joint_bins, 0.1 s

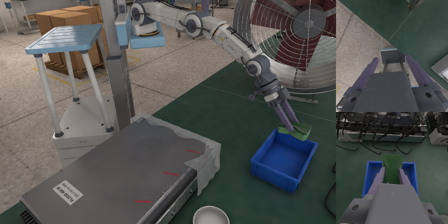R joints 51 87 33 4 20 -4, 765 -768 192, 43 -49 -76, -76 -65 -1, 39. L joints -30 14 102 0 64 30, 618 -14 480, 0 0 -100, 0 -100 0, 80. Torso joints 860. Camera 280 -1415 698, 6 85 -53, 99 -10 -5

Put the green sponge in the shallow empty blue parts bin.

128 128 127 128 128 128 118 128 128 128 128 128 128 255 128
